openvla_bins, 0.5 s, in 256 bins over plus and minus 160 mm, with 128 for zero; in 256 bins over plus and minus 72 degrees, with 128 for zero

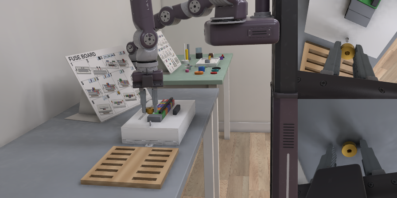R -62 -48 2043, 6 97 22, 30 -23 93, 48. L 3 30 1247, 6 97 23, 100 -5 -5, 25. Base. Camera 427, -6 -97 -22

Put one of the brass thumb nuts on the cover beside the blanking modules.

128 128 128 128 128 128 129 129 138 131 128 128 128 0 128 128 128
